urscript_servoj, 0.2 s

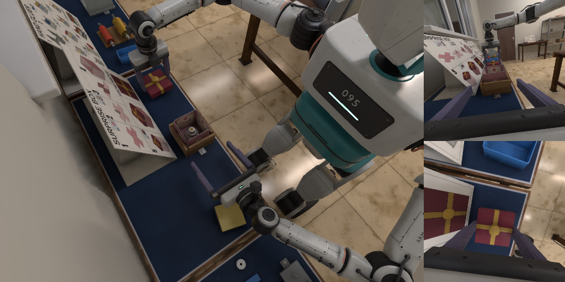R joints 85 76 -91 79 -90 85 -90, 445 -537 46, 0 0 -100, -100 -7 0, 98. L joints 54 28 -78 92 132 -28 102, 438 -137 85, 1 -98 -21, -100 -1 0, 128. Torso joints 266. Camera 640 96 806, -28 -35 -89, -84 55 5
servoj([1.4916, 1.3210, -1.5837, 1.3849, -1.5728, 1.4801, -1.5738]) # right
rq_move(61) # right
servoj([0.9351, 0.4905, -1.3575, 1.6044, 2.2952, -0.4950, 1.7878]) # left
rq_move(0) # left
set_torso([0.266])

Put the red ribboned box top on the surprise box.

servoj([1.5262, 1.3247, -1.5597, 1.4061, -1.5751, 1.5397, -1.5570]) # right
rq_move(70) # right
